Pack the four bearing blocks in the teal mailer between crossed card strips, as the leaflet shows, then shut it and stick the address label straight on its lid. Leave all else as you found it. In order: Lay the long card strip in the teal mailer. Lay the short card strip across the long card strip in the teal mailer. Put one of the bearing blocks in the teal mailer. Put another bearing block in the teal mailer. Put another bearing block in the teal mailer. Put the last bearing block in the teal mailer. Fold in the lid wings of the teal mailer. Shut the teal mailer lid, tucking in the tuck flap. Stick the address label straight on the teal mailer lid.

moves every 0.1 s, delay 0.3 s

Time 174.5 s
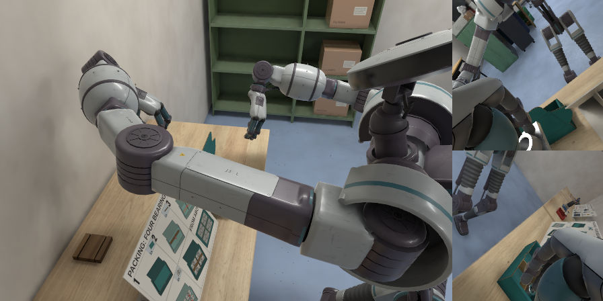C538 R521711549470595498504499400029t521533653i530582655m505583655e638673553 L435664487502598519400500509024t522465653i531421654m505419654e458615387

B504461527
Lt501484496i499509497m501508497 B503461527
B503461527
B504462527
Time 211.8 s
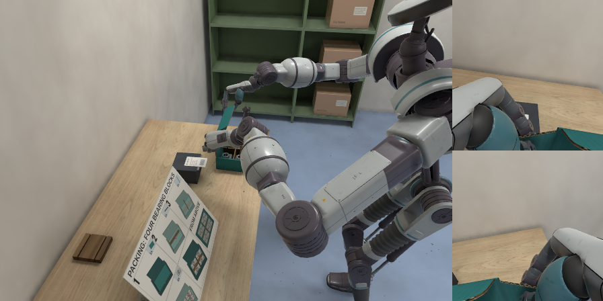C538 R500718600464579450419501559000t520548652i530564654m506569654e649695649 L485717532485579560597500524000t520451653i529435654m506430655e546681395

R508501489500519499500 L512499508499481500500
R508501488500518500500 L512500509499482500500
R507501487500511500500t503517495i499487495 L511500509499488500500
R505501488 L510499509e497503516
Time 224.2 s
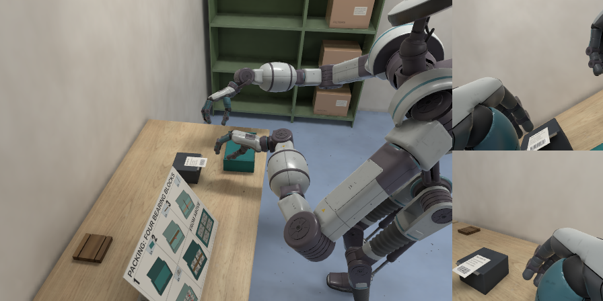C538 R486721584490582443403479487047t522524653i530592655m505591654e626695644 L492725530433574509573567492036t521470654i530413655m506414655e557705406

hold
L501500500
hold
hold
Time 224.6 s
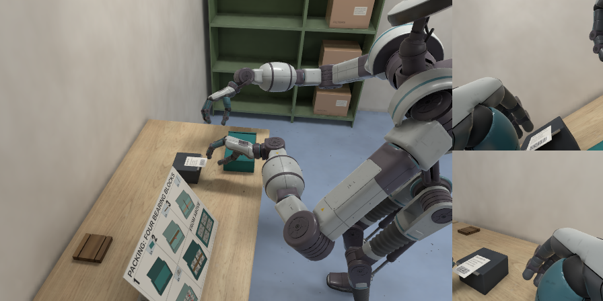C538 R486721585490582443403479487047t522524653i530592655m505591654e626695644 L486730529428569507569572493036t521470654i530413655m506414655e557706408

L515497501500499500500
L528494502500498499500e505507503
L522495501
hold
L500501500
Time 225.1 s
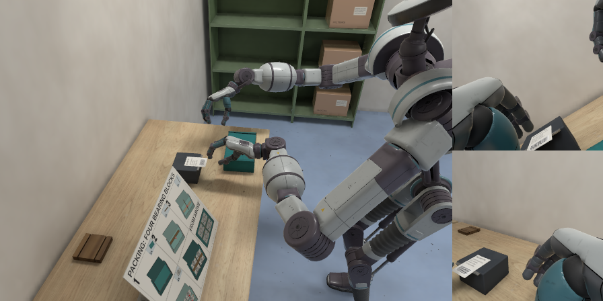C538 R485721584490582443403479487047t522524653i530592655m505591654e626695644 L490729529429570506570572494036t521470654i530413655m506414655e558707408

hold
L497501500t500497500i500504500m500503500
L483505500500501500500t500493500i500507500m500506500
L468510499500502500500i500507500e494492498
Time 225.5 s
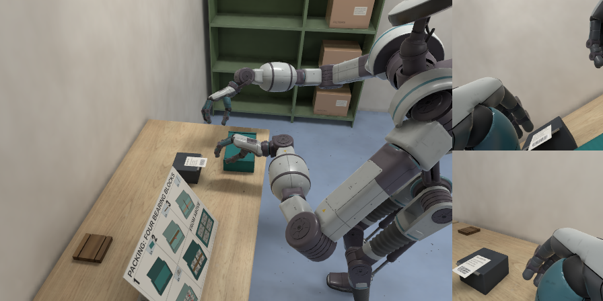C538 R486721584490582443403479487047t522524653i530592655m505591654e626695644 L494728529429570506570571494036t521470654i530413655m506414655e559708409

L464511499t500494499i500507499m500506499e492491499
L468510500500502500500t500495499i500507499m500506499e493493501
L475509501t500495500i500506500m500506500e495496503
L481505501t500497500i500505500m500505500e496497504
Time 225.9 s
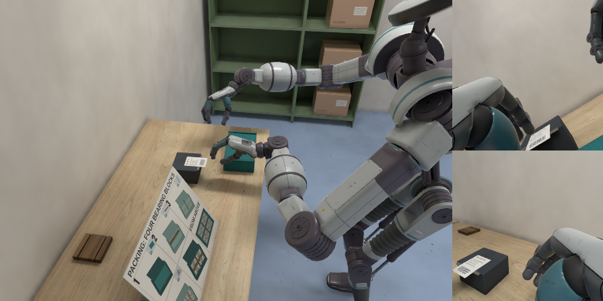C538 R486721585490582443403479487047t522524653i530592655m505591654e626695644 L487730529429570506570571493025t522465654i530419655m506418655e558706408

L488503502t500497500i500505500m500505500e498498504
L493503501t500496500i500506500m500505500e499499503
L497501501i500505500m500505500
Lt500496500i500506500m500505500
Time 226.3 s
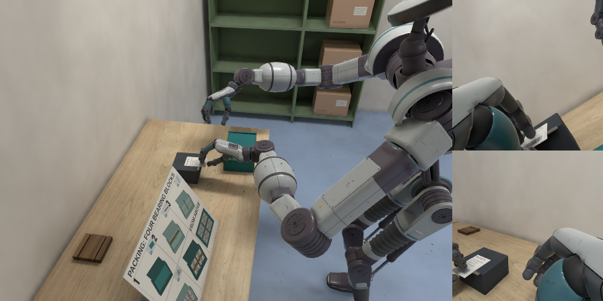C538 R486721585490582443403479487047t522524653i530592655m505591654e626695644 L474734529429570507570571492012t522459653i530427655m506426655e555704410

L499500500t500495500i500501500m500505500
Lt500499499i500502499m500501499
Lt500495498i500504498
Lt500495498i500506498m500502498
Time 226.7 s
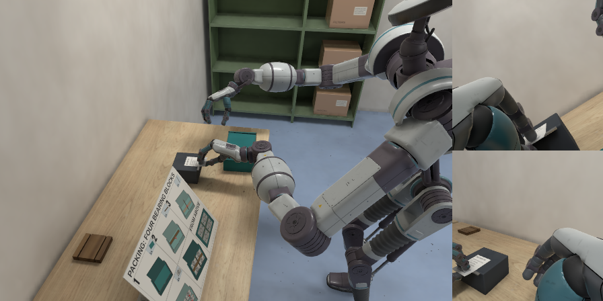C538 R486721584490582443403479487047t522524653i530592655m505591654e626695644 L473734530429570508570571492006t521457654i530431655m506431655e555704410

hold
hold
L500500500i500504499
L500499500
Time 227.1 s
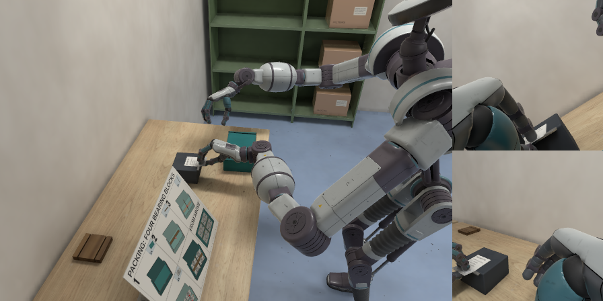C538 R486721584490582443403479487047t522524653i530592655m505591654e626695644 L473734530429570508569572492003t521455653i530432655m506431654e555704410

L500497500
L501496500i500505498
L502494500
L503493500
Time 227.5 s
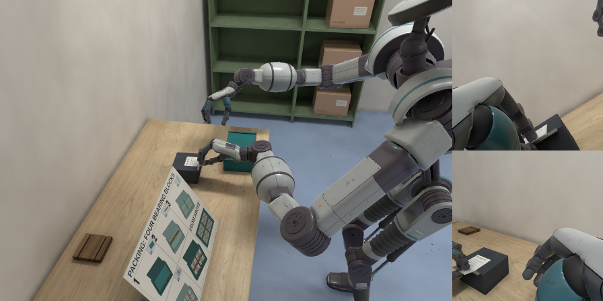C538 R486721584490582443403479487047t522524653i530592655m505591654e626695644 L473734530429570508569572492001t521454653i530433655m506432654e555704410

L503494500
Li500501500
Lt501499500
hold
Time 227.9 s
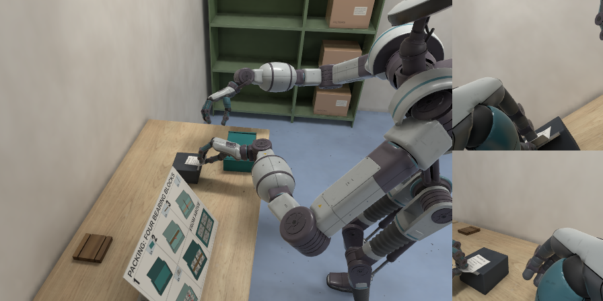C538 R486721584490582443403479487047t522524653i530592655m505591654e626695644 L473732530429570508570571492000t521453652i530436654m506433654e554703410

hold
Lt500499500
hold
L500499499
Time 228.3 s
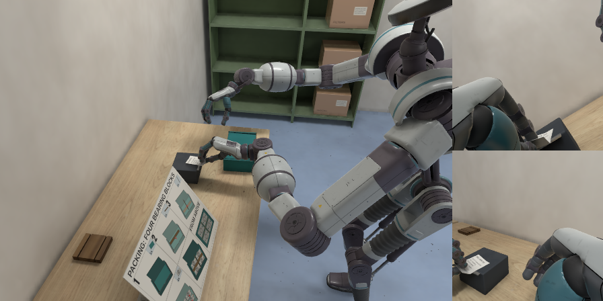C538 R486721584490582443403479487047t522524653i530592655m505591654e626695644 L474731530429570508570571492000t522453652i530436654m506433654e554703410

hold
hold
hold
R502497500503496502500t500503500i500497500m500497500 L503491500
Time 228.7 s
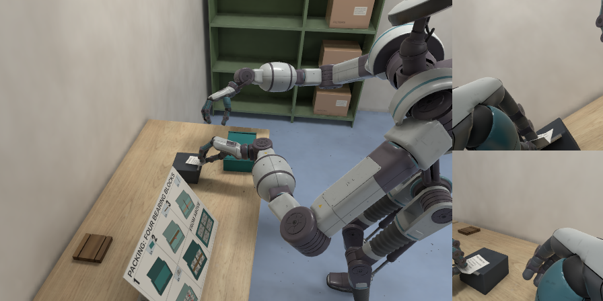C538 R486721584490582443403479487047t522524653i530592655m505591654e626695644 L474731530429570508570571492000t522453653i530436654m506433654e554703410

R505494500505491504500t500504499m500499500 L506480499e495494497
R506492499505489504500t500502500i500498500 L509471499e493491496
R507494499505490504500t500501500i500499500 L512469499e495492497
R507495499505490504500t500504500i500497500m500499500 L518471504501499501500e497496502
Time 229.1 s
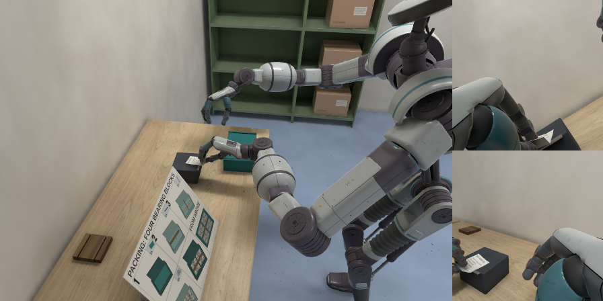C538 R486720585491583445404478482044t522526653i530590655m505590654e626694645 L475728529429570508570571492000t522453653i530436654m506433654e554702409

R508496499505489504500t500501500i500499500m501500500 L526478510501499502500e499501508
R508498499505489505500m500498500 L534486519502499503500e501511518
R508497500505489505500m500499500 L540490527503498505500t501499500e504517528
R508498499505489505500 L543494532504498506500e506521535
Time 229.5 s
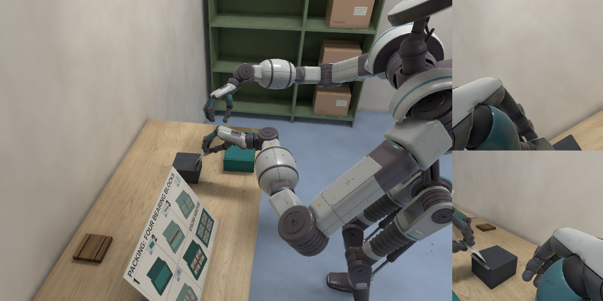C538 R490718584493587451410473465039t522529653i530587655m505589654e625693645 L481715530428569508569572493000t522453653i530436654m506433654e552700409

R508496499504489506500 L542494533504498507500t501498499e508520538
R509499499504489505500 L544501532504498507500i500502499m500501500e510521539
R508498499504489505500 L544502532504498507500e512520539
R508498498503489506500 L544506532504498507500e514520539
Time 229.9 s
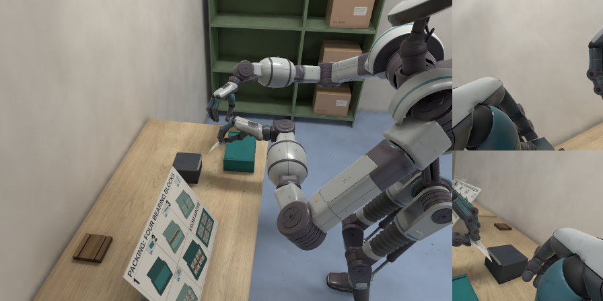C538 R493717584494589456419470450039t522528653i530588655m506588654e625693645 L496711540424564510564577498000t522453653i530436654m506433654e553706418

R508499497503489506500 L541510530504498507500t500497500e524526537
R508501497503489506500 L529518523503499505500e531530526
R508500495503489506500 L515524516502499504500e524521515
R507501493503489506500 L505518507
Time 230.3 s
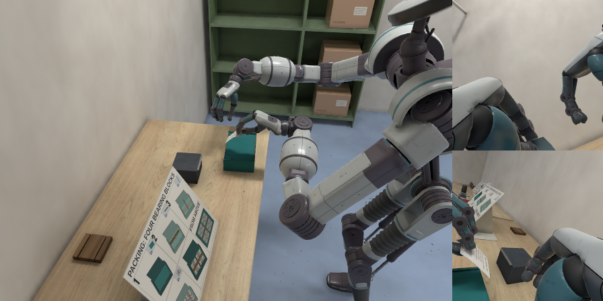C538 R497716584492591460433465434039t522528653i530588655m506588654e625693645 L517712556417554512555583505000t522453652i530436654m506434654e561718439

R505501493502489506500 Lt500499500m500501500
R504504493501490506500 Li499502500
R503503492501490506500
R502503491502491506500 Lm500502499
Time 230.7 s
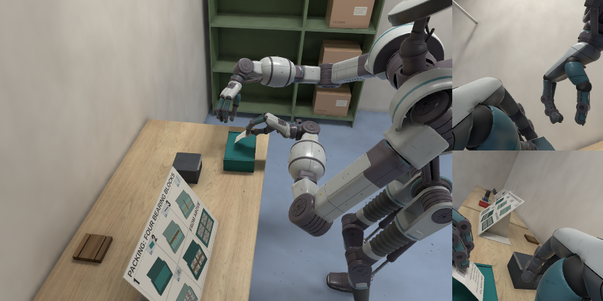C538 R500716582489592462449462423039t522528653i530588655m506588654e624695644 L523719562414550512551586508000t522452653i530436654m506433654e568723443

R501504491501492505500 Lt501497499
R500503494500495503500
R500501498
hold
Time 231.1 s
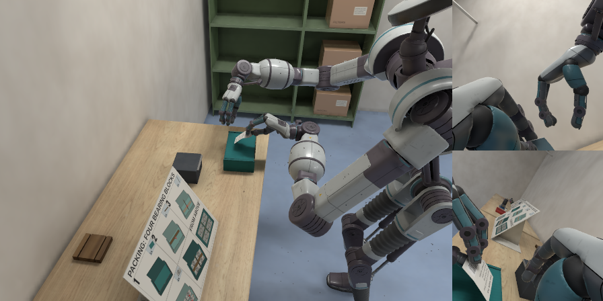C538 R501717579486592462463460416039t522528653i530588655m506588654e623696642 L523719562414550512551586508000t522453653i529436654m506434654e568723443

hold
hold
R501503495 L498506500503499500500
R502507490501500499500 L497512500505499499500
R503509488 L497515500505499499500
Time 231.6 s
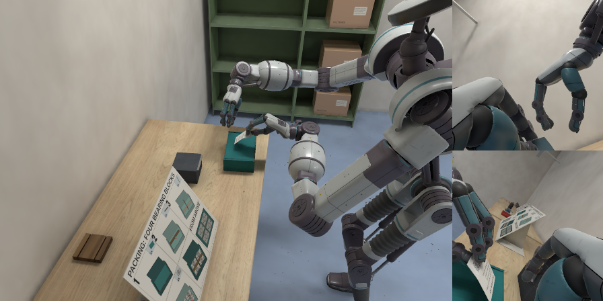C538 R501718577486591461467459415039t522528653i530588655m506588654e622697641 L523719562414550512551586508000t522453653i529436654m506434654e568723443

R502508489 L497513500505499500500
R502509489 L498512500
R502509489 L499510500502500500500e501501501
R503508489 L499510500
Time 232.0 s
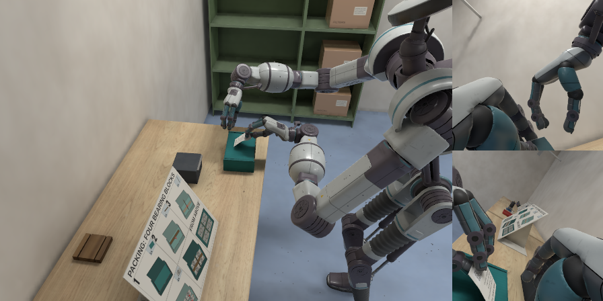C538 R502720574486592462467460415039t522528653i530588655m506588654e622699640 L522723562414550513551585513000t522453653i529436654m506435654e570725443

R503508489 L499510500
R501505493 L500509500
L501508500
L501505500
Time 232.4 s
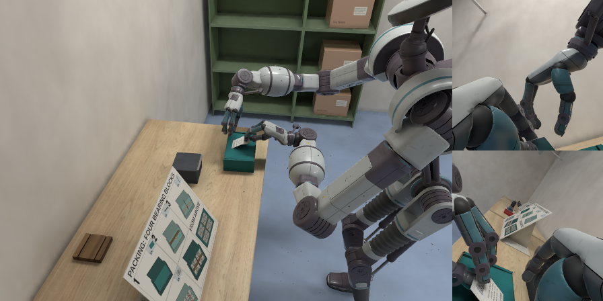C538 R503725568486592462467460414039t522528653i530588655m506588654e623701638 L521729562414549515551584516000t522453653i529436654m506435654e572727443

L500502500
hold
hold
R500507491 L500500500500499499500
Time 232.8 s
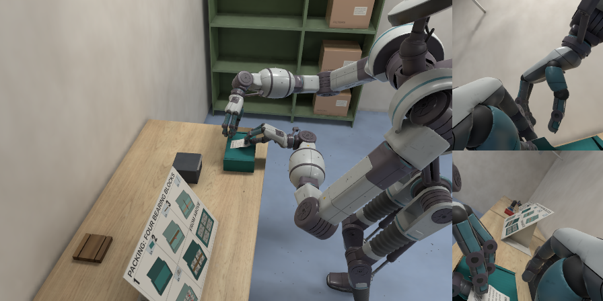C538 R504726567486592462467460415039t522528653i530588655m506588654e623702638 L521731562414549515551584516000t522453653i529436654m506435654e573727443

R499513482 Lt500497499
R500516479
R501513482e499505495
R501510489
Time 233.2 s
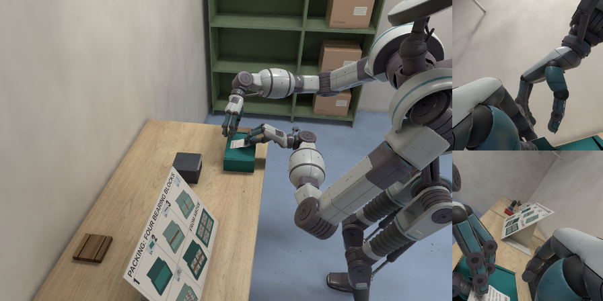C538 R504727566486592462467460415039t522528653i530588655m506588654e623702637 L521731562414550514552584517000t522453653i529436654m506435654e573727443

R500507497
R500506500
R500506500t499498500
hold
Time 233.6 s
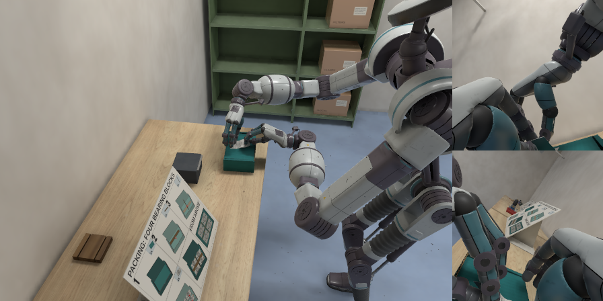C538 R504732558486592462467460414039t522528653i530588655m506588654e622705635 L521731562415550514552584517000t522453653i529436654m506435654e573727444

Rt499496501
Rt499495501
Rt499494501
Lt500498500
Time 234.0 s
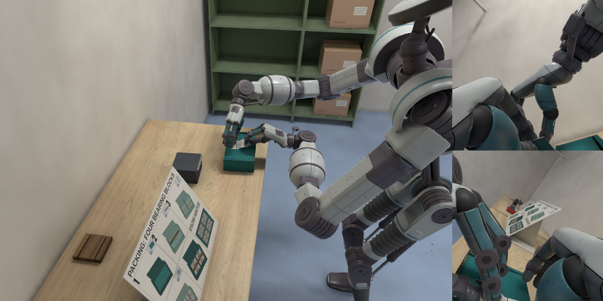C538 R504733559486592463467460414037t522531652i530588655m506588654e622705635 L521732562415550514552584517000t521453653i529436654m506435654e573727444

Rt499493502 L498499501499500497500t500499500i500501500m500501500
Rt499492502 L497497501499500492500t500501500i500499500m500499500
L496496500498500487500e498499501
Rt499492501 L495495500498500483500t500501500i500499500m500498500e497498502
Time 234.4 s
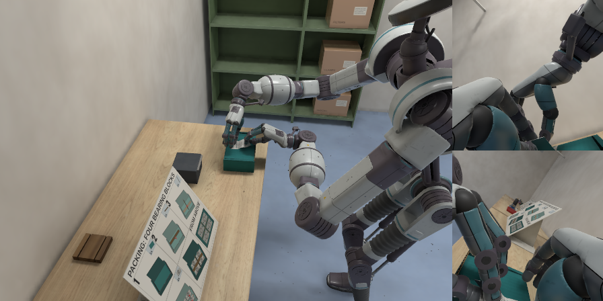C538 R504733559487592463467461414037t522531652i530588655m506588654e622705635 L521732562415550514552584517000t521453653i529436655m506435654e573727444

Rt499491501 L494494500498500482500t500502500i500498500e498499504
L496494500498500482500t500504500i500496500m500497500e499499506
Rt498490501 L498496500498500482500t500508500i500491500m500493500e500500507
L500496499498500483500t499512499i500487500m500489500e501500508
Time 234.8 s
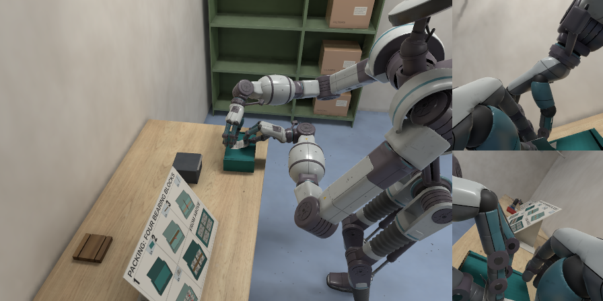C538 R504733559486592463467460414037t522530653i530588655m506588654e622705635 L520730562427567513568571515000t522454653i529435655m506433654e573727445

Rt498489501 L510497498498500487500t500515499i500486500m500487501e503502506
L519494497499501493500t499518499i500487500m500487501
L522488494499503497500t500520499i500488501m500488501
Rt494490500 L519480489499505499500t500516499i500489500m500489500
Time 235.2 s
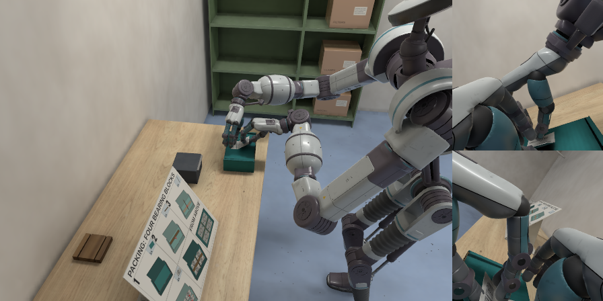C538 R504733559487592463467460414038t523530653i530588655m506588654e622705635 L520730562445583511583554514014t522461653i529427654m506427654e573727447

Rt494490500 L506477478499509499500t500508501i500489500m500489500e490493471
L494474470499512498500i500491500m500491500e483486456
L488471466499514498500t500499501e481481450
R498505500t494490501 L487469467499514499500t500497501e482478449
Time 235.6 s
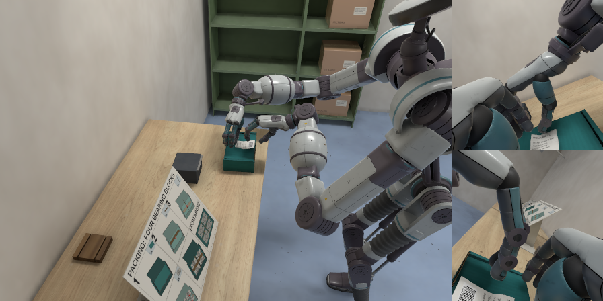C538 R504732558487592463467460414039t523528653i530588655m506588654e622705635 L529724558451586513587548507053t521483652i529410655m505409655e572727441

R499501500 L486468469498514499500t500498500e483475450
R501496500 L487468471498513499500e484473454
R514496499 L490471475499509499500e488477464
R526498497t500500501 L494476480500504500500e493484476
